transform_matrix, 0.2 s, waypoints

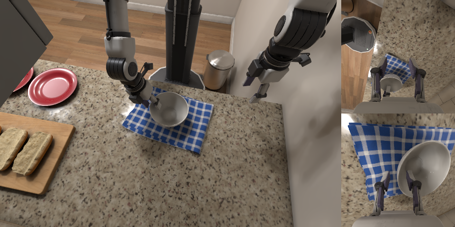R 618 5 59, -7 30 -95, 11 95 29, 42. L 569 330 192, 0 0 -100, 94 34 0, 55. Camera 925 139 632, -45 -8 -89, -21 98 1
right matrix: -0.992 0.111 -0.067 0.618 0.086 0.952 0.295 0.005 0.097 0.287 -0.953 0.059; gripper: 0.042
left matrix: -0.341 0.940 0.002 0.569 0.940 0.341 0.002 0.330 0.002 0.003 -1.000 0.192; gripper: 0.055

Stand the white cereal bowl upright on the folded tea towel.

right matrix: -0.992 0.111 -0.065 0.619 0.087 0.953 0.292 0.000 0.095 0.283 -0.954 0.074
left matrix: -0.331 0.944 -0.004 0.569 0.944 0.331 0.004 0.329 0.005 -0.002 -1.000 0.193
